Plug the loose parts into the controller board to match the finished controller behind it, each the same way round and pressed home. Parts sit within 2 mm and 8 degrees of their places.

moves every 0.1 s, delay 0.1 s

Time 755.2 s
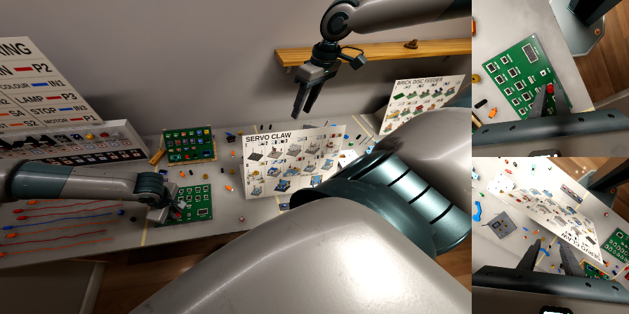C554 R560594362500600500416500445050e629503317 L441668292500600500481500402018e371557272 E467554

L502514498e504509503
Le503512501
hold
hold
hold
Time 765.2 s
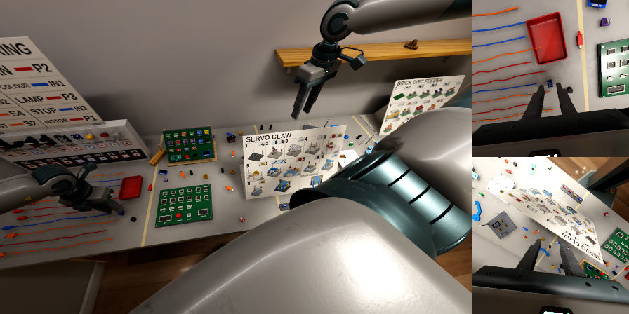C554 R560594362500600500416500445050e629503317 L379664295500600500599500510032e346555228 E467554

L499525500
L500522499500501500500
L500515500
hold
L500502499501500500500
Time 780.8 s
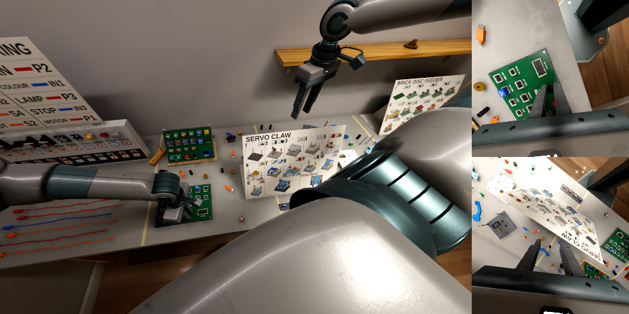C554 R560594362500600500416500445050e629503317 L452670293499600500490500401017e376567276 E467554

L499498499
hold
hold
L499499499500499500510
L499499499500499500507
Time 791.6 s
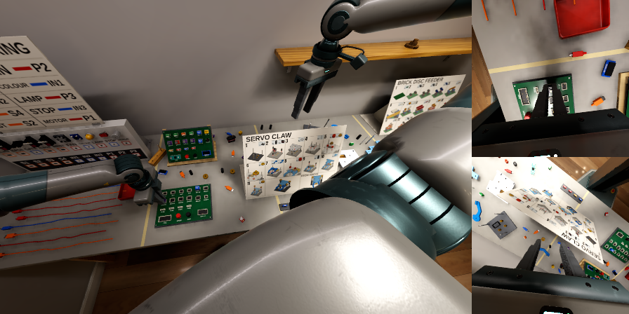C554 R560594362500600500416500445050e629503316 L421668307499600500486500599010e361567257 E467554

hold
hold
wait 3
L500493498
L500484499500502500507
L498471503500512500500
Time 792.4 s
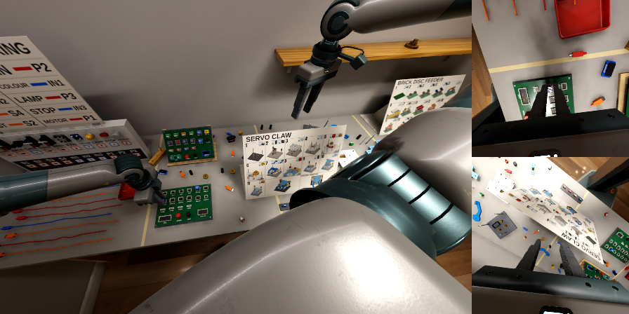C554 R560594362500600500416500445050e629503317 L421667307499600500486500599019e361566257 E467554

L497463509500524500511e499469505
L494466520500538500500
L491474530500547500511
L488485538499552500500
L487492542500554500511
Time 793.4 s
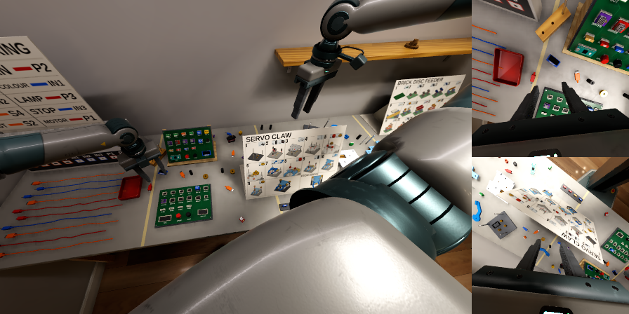C554 R560594362500600500416500445050e629503316 L413654334500600499591501542060e370555270 E467554

L490518532501549500500e518517516
L493521521501538500500
L496519511501526500500
L498513503501514500500
hold
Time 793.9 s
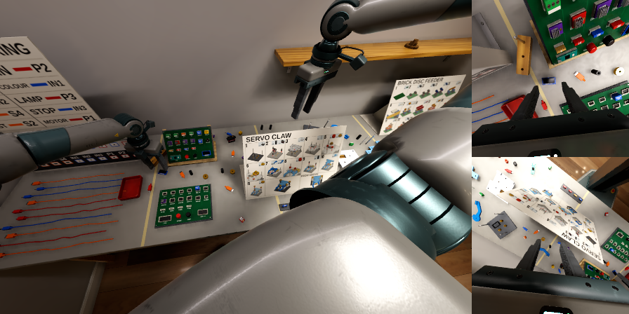C554 R560594361500600500416500445050e629503316 L410662345500600499599500484060e375562275 E467554

hold
hold
hold
hold
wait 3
L499506500
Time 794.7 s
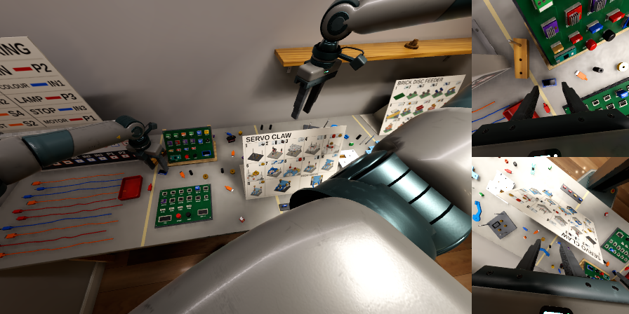C554 R560594362500600500416500445050e629503316 L410663345500600500598500481060e375562275 E467554

L498514501
L498523501
L498525500
L499522499
L500515498
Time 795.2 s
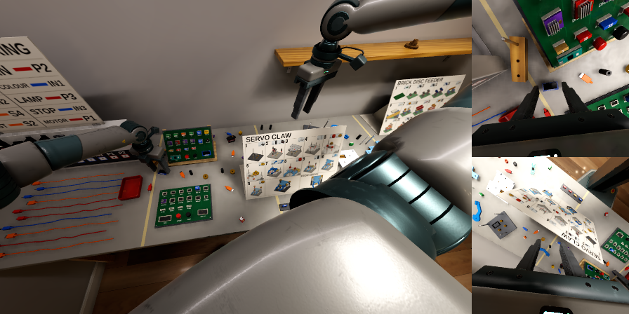C554 R560594362500600500416500445050e629503316 L409671346500600499598500481060e377568275 E467554

hold
hold
hold
L499499499500500500460
L499499499500499500460
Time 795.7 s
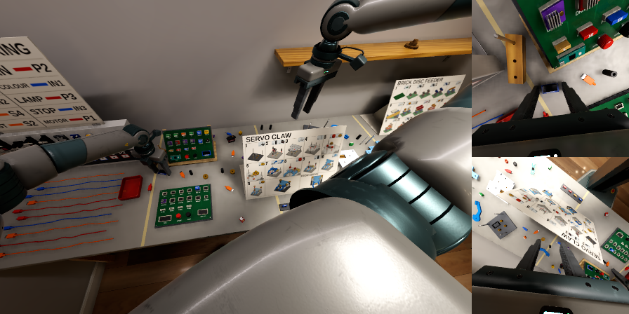C554 R560594362500600500416500445050e629503316 L409673346500600500598500481049e378569275 E467554

L500499499500499500460
L500499499500500500490
L500499499500500500490
L500499499500500500490
hold
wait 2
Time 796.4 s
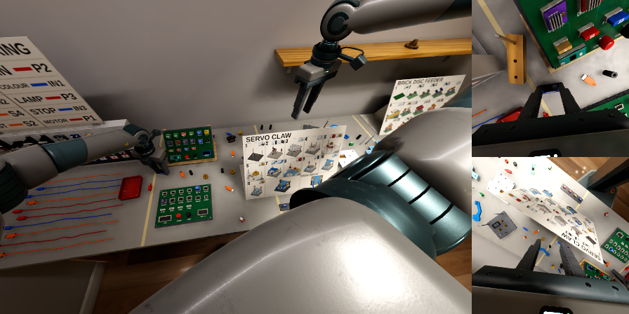C554 R560594362500600500416500445050e629503316 L409673346500600500598500482043e378569276 E467554

hold
L500492498
L500484498
L500469498
L503458495500499500500
L513454487500497500500
L526459476500494500500
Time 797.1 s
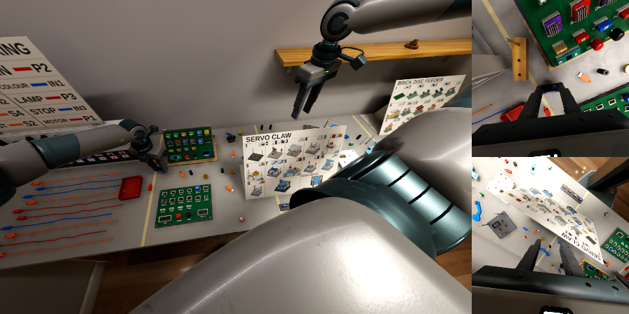C554 R560594361500600500416500445050e629503316 L410663345500600500598500482043e374561274 E467554

L540470463500493500500e494476497
L550479454500492500500e498480500
L557488448499492499500
L560494445499491499500
L560498445499491499500
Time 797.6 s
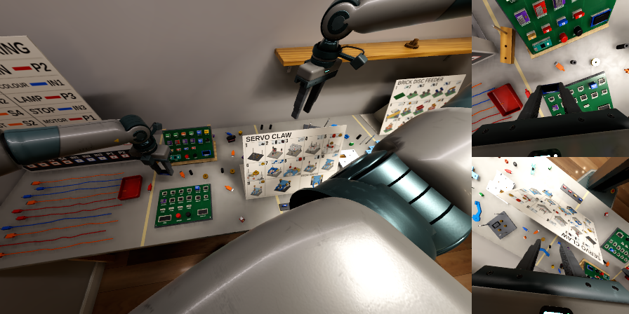C554 R560593362500600500416500445050e629503316 L429651329499600501600501493043e373552273 E467554

L561500444499491499500
L561503445499492499500e520508518
L560506446499492500500
L555513450499492500500
L548518456499492500500
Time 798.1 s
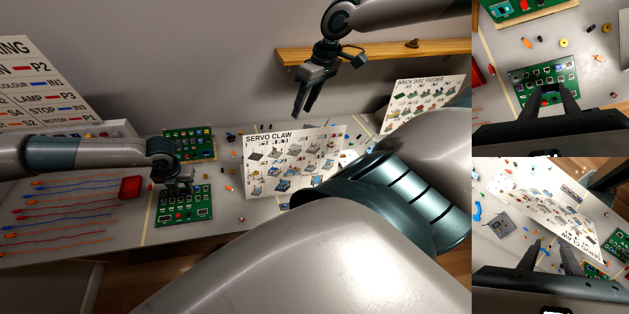C554 R560593362500600500416500445050e629503316 L455653306499600500600501506043e381556281 E467554

L533521468500493499500
L519520481
L508514491
L502507496500499500500
hold
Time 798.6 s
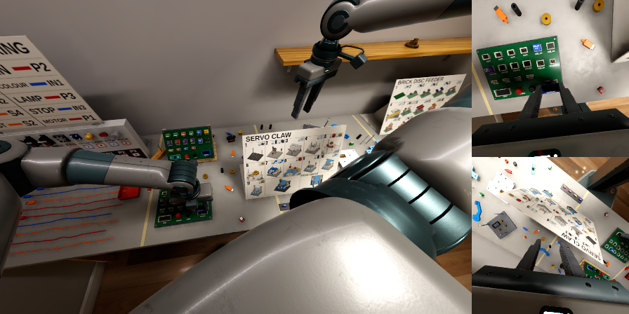C554 R560593362500600500416500445050e629503316 L466661296500600500599500514043e387566284 E467554

hold
hold
L500499499
hold
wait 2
L500505499
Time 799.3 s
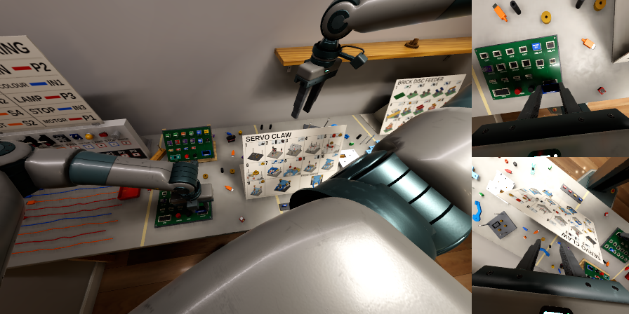C554 R560593362500600500416500445050e629503316 L466661296500600500599500514043e387566284 E467554

L500511499
L500516499
L499516499e502509499
L499513499
L500510498
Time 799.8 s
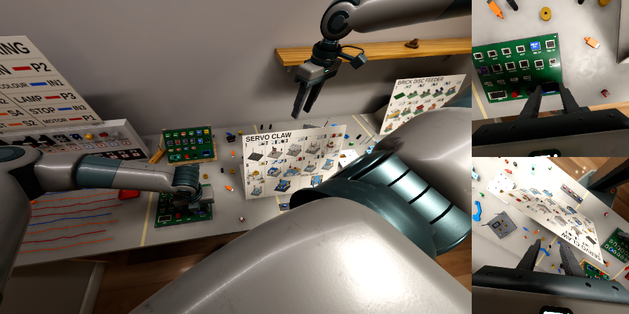C554 R560594362500600500416500445050e629503317 L466667296500600500599500514043e388570284 E467554

L500508499
L500507499
L499507499
L500507499
L499510499
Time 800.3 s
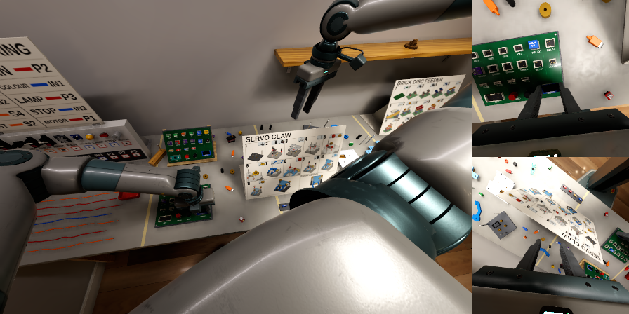C554 R560594362500600500416500445050e629503317 L466670296500600500599500514043e388572284 E467554

L499512499
L499512499
hold
hold
hold
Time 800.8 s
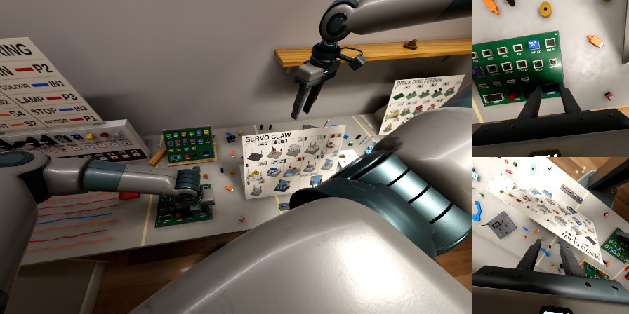C554 R560594362500600500416500445050e629503318 L466671297499600500599501514043e388573284 E467554

hold
L500504498
L500499498
L500498498
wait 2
L500499498500500500510
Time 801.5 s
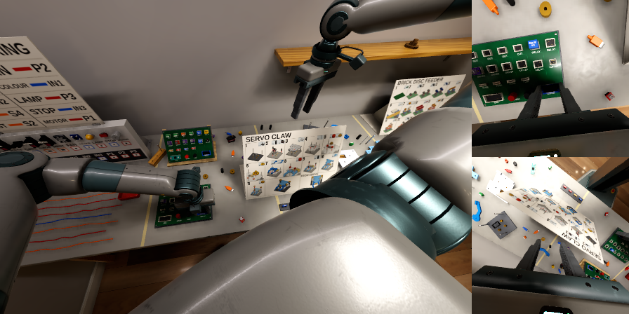C554 R560594362500600500416500445050e629503316 L466670296499600500599501514043e388573283 E467554

L500499499500500500507
L500500499
hold
hold
hold
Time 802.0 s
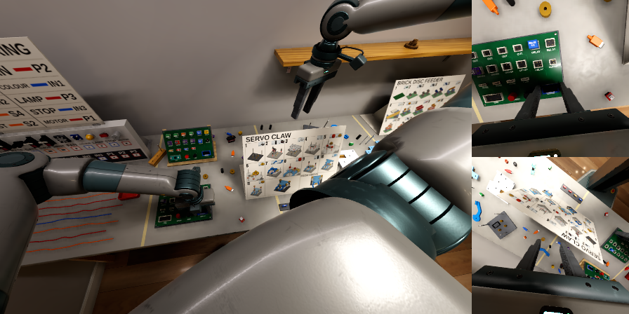C554 R560594362500600500416500445050e629503317 L466671296499600500599501514050e388573283 E467554

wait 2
R505503495 L499492498
R513508490 L499483498e497486502
R529511480500501500500e513493472 L495470498500497500500e492476500
R544510470500502500495e516484455 L488462496500494500500e485471496
R557504462e517476437 L469462492500490500500e469470481
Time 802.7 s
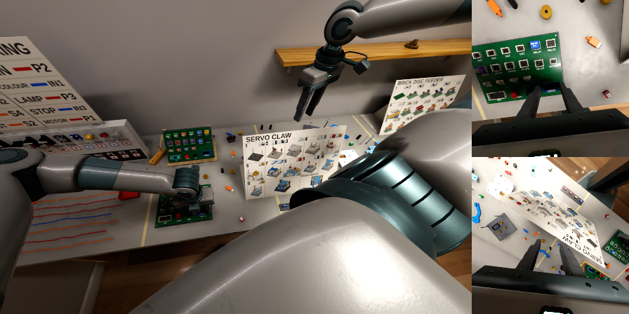C554 R566597358499600500416499446047e633501308 L465664295500600500599500516050e386567283 E467554

R562499457500502499497 L449469486500487500500e453474465
R565496456500502499500 L432478483500485500500e441477449
R566496456500503499500 L423486481500485500500e440480439
R565500457 L420490481500485500500e443481432
R563508459499502499496 L420492481500485500500e448482427
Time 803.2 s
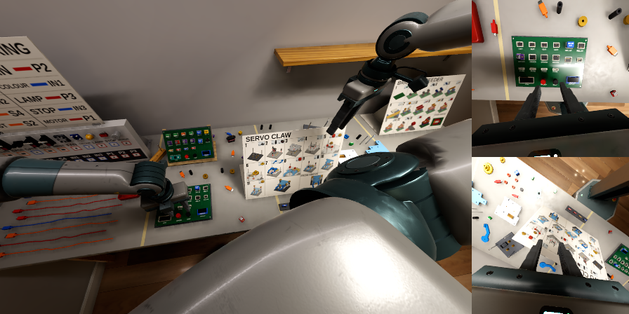C554 R593597341499600501414499449042e639493274 L441653290500600500594500535050e362556262 E467554

R557524464499502499500 L420492481500485500500e455483424
R550540469e503503480 L420492481499485501500e461484422
R542555474500502498500e510518490 L419492481499485501500e468486422
R536564477e512523502 L419492481499485501500e474487423
R530570480e515530511 L419492480500484501500e480488425
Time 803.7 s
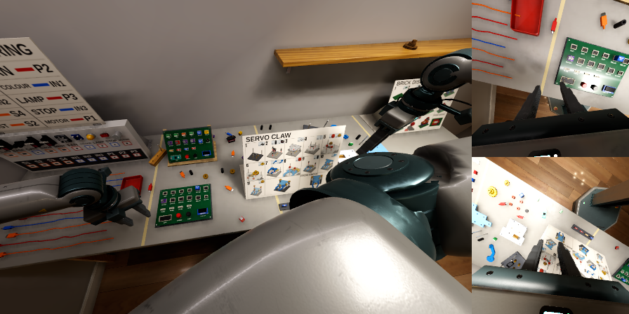C554 R615612327499600500413499451038e643499262 L406650283500600500583500555050e345550228 E467554

R528571482e514529520 L420492480500485501500e486490430
R525573484499501499500e515533526 L422492481500485501500e491492437
R523573485e515537528 L428491483500487500500e495494447
R520571487500501499500e513539529 L443492486500490501500
R517565489e511538527 L461494490500493501500
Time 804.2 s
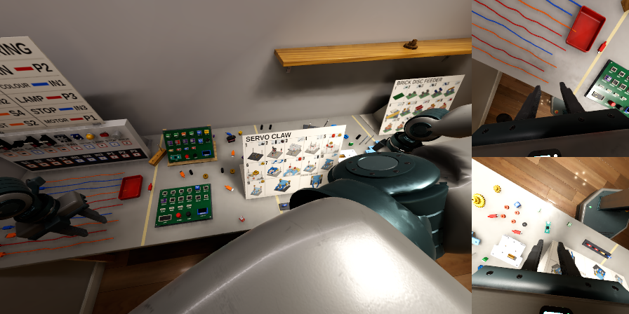C554 R626644320499600500412499453038e650513271 L373646275501600500570499572050e341547202 E467554

R512551492e508532522 L479496494
R507535495500501499500
R503518497
hold
hold
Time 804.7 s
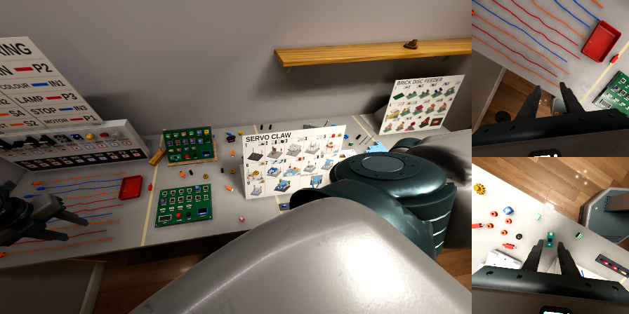C554 R630662318500600500411500453038e652523278 L365645273500600500566500575050e341546198 E467554

hold
hold
hold
hold
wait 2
R500506500500499500500
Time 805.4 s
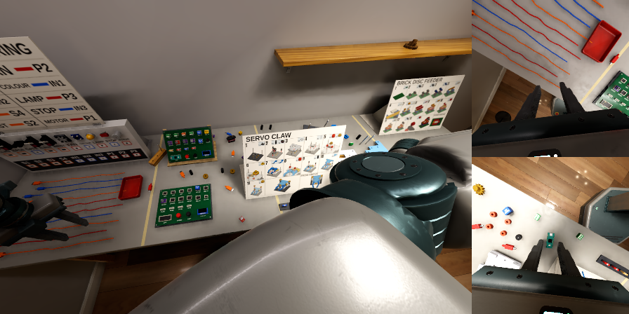C554 R630662318500600500411500454038e652523278 L365645274500600500566500575050e341546198 E467554

R500514501
R500523501
R499526501
R500522500
R500515500
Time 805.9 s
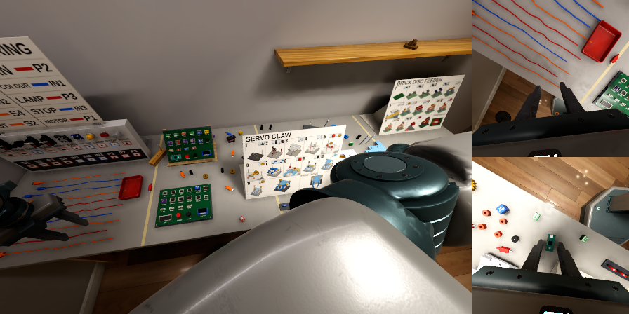C554 R630671318500600500412500453038e652529284 L365645273500600500566500575050e341546198 E467554

hold
R500502499
Re501502497
R500499499500500500462
R500499499
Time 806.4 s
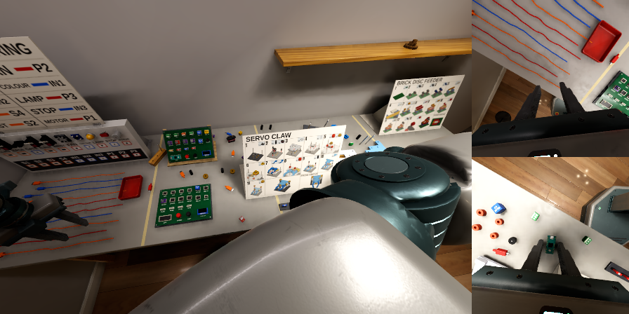C554 R630672319500600500412500453020e652530284 L365645273500600500566500575050e341546198 E467554

hold
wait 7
R500492499
R500483499501498500500
R497469500502492501500
R491459501503484503500e495468482
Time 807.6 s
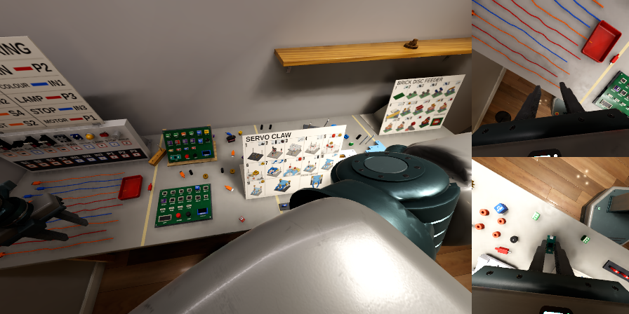C554 R630668319500600501413500450021e652527282 L365645273499600500566500575050e341546198 E467554

R471452504508475508500e493463477
R451452508513469514500e493464475
R433456509516468519500e492470482
R424461509516471522500e495482485
R419467508513472523500e502501485
